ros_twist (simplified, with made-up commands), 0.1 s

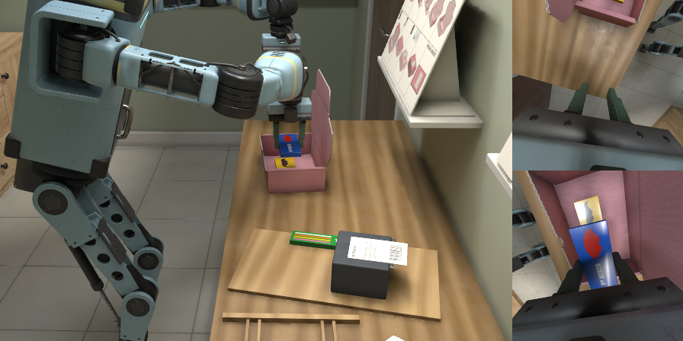R 498 -38 111, 0 0 -100, 100 0 0, 54. L 500 258 208, -3 0 -100, -100 -2 3, 36. Base. Camera 344 -1471 770, 4 89 -46, 100 -5 -1

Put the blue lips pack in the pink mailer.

right_twist: {linear: {x: 0.009, y: 0.073, z: -0.008}, angular: {x: -0.06, y: 0.02, z: 0.04}}
right_gripper: {position: 0.049}
left_twist: {linear: {x: 0.000, y: 0.000, z: 0.000}, angular: {x: 0.00, y: 0.00, z: 0.00}}
left_gripper: {position: 0.036}
cmd_vel: {linear: {x: 0.000, y: 0.000}, angular: {z: 0.00}}
